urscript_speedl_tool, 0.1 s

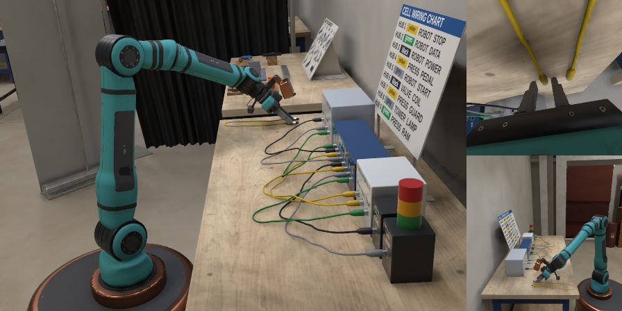R 169 584 1807, 68 72 -12, 16 0 99, 28. Base. Camera 608, -3 37 93, 100 8 0

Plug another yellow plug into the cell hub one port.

speedl(in_tool([0.000, 0.000, 0.000, 0.00, 0.00, 0.00]), a=5)
rq_move(190)
set_base([0.000, 0.000, 0.00])
